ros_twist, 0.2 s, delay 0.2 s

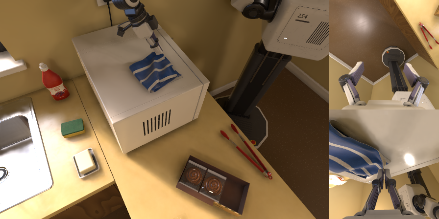R 444 -587 326, -8 46 -88, -99 -17 0, 3. L 563 247 401, 0 0 -100, 0 -100 0, 96. Camera 1034 -419 844, -54 -12 -84, -27 96 4

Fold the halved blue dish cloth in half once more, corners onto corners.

right_twist: {linear: {x: 0.088, y: -0.043, z: 0.076}, angular: {x: 0.00, y: 0.00, z: 0.00}}
right_gripper: {position: 0.003}
left_twist: {linear: {x: 0.001, y: 0.002, z: -0.001}, angular: {x: 0.00, y: 0.00, z: 0.00}}
left_gripper: {position: 0.096}
